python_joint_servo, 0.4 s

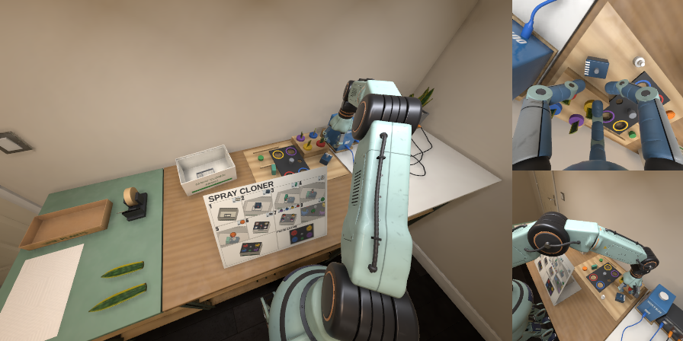R joints 35 53 55 2 69 -139, 543 -377 146, -1 1 -100, -23 97 1, 31, tips 0 -29 145, 18 10 144, -18 10 144. Torso joints 322. Base. Head -18 50. Camera 42 186 709, 61 -20 -77, -31 -95 0
arm.servo_j([0.608, 0.921, 0.964, 0.042, 1.208, -2.423])
arm.gripper.move(0.031)
arm.move_thumb(0.000, -0.029, 0.145)
arm.move_index(0.018, 0.010, 0.144)
arm.move_middle(-0.018, 0.010, 0.144)
torso.move(0.322)
base.move(0.000, 0.000, 0.000)
head.move(-0.316, 0.873)

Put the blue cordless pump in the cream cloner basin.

arm.servo_j([0.606, 0.960, 1.005, 0.044, 1.120, -2.430])
arm.gripper.move(0.041)
arm.move_thumb(0.000, -0.029, 0.147)
arm.move_index(0.025, 0.014, 0.147)
arm.move_middle(-0.025, 0.014, 0.147)
head.move(-0.313, 0.872)
